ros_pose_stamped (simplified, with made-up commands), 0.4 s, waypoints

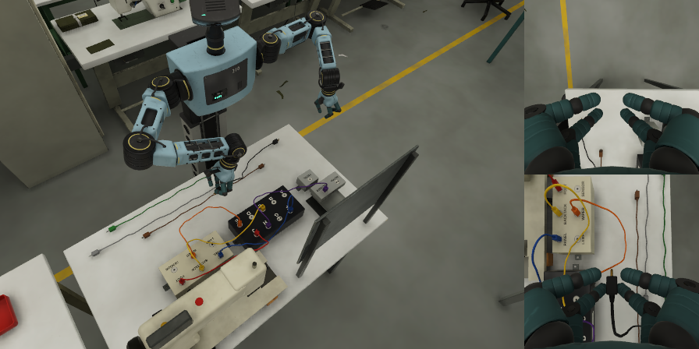R 376 -236 229, 0 -41 -91, -100 0 0, 20, tips 19 -19 109, 19 18 108, -19 14 130, -19 -13 130. L 320 407 228, 1 19 -98, 100 0 1, 24, tips 19 20 109, 19 -20 109, -19 -21 131, -19 21 131. Base. Camera 954 -541 1306, -41 38 -83, 61 79 6
right_pose: {position: {x: 0.3763, y: -0.2358, z: 0.2293}, orientation: {x: 0.691, y: -0.692, z: 0.146, w: 0.148}}
right_gripper: {position: 0.0202}
right_thumb: {thumb_x: 0.0186, thumb_y: -0.0188, thumb_z: 0.1088}
right_index: {index_x: 0.0186, index_y: 0.0176, index_z: 0.1077}
right_middle: {middle_x: -0.0186, middle_y: 0.0137, middle_z: 0.1304}
right_ring: {ring_x: -0.0186, ring_y: -0.0131, ring_z: 0.1302}
left_pose: {position: {x: 0.3196, y: 0.4073, z: 0.2283}, orientation: {x: -0.704, y: -0.703, z: -0.070, w: 0.066}}
left_gripper: {position: 0.0238}
left_thumb: {thumb_x: 0.0186, thumb_y: 0.0200, thumb_z: 0.1092}
left_index: {index_x: 0.0186, index_y: -0.0201, index_z: 0.1093}
left_middle: {middle_x: -0.0186, middle_y: -0.0206, middle_z: 0.1307}
left_ring: {ring_x: -0.0186, ring_y: 0.0207, ring_z: 0.1311}
base: {forward: 0.0000, left: 0.0000, turn_left: 0.000}

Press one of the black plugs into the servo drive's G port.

right_pose: {position: {x: 0.4334, y: -0.1789, z: 0.2293}, orientation: {x: 0.705, y: -0.707, z: 0.041, w: 0.041}}
right_gripper: {position: 0.0215}
right_index: {index_x: 0.0186, index_y: 0.0175, index_z: 0.1085}
right_middle: {middle_x: -0.0186, middle_y: -0.0023, middle_z: 0.1234}
right_ring: {ring_x: -0.0186, ring_y: 0.0026, ring_z: 0.1233}
left_pose: {position: {x: 0.3196, y: 0.4069, z: 0.2285}, orientation: {x: -0.704, y: -0.703, z: -0.070, w: 0.066}}
left_gripper: {position: 0.0244}
left_thumb: {thumb_x: 0.0186, thumb_y: 0.0194, thumb_z: 0.1088}
left_index: {index_x: 0.0186, index_y: -0.0197, index_z: 0.1093}
left_middle: {middle_x: -0.0186, middle_y: -0.0213, middle_z: 0.1309}
left_ring: {ring_x: -0.0186, ring_y: 0.0213, ring_z: 0.1313}
base: {forward: 0.0000, left: 0.0004, turn_left: 0.000}
